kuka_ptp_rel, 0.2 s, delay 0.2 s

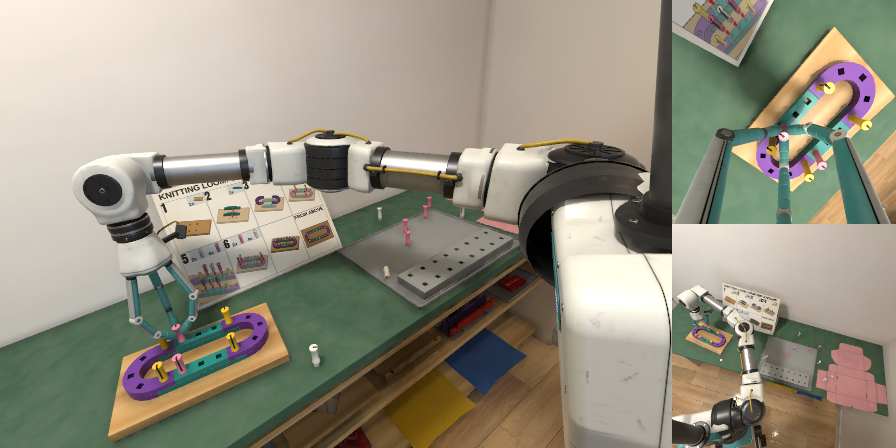R joints 105 5 -86 50 -88 96 70, 681 78 868, -3 2 -100, -91 40 4, 7, tips 0 -10 199, 9 5 199, -8 5 199. Torso joints 206. Base. Camera 159 288 1271, 48 -76 -44, -87 -49 -11

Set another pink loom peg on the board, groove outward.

GRIP(9.5)
SET_thumb({thumb_x 0.0, thumb_y -9.2, thumb_z 2.7})
SET_index({index_x 11.2, index_y 8.0, index_z 4.3})
SET_middle({middle_x -10.4, middle_y 7.7, middle_z 4.1})
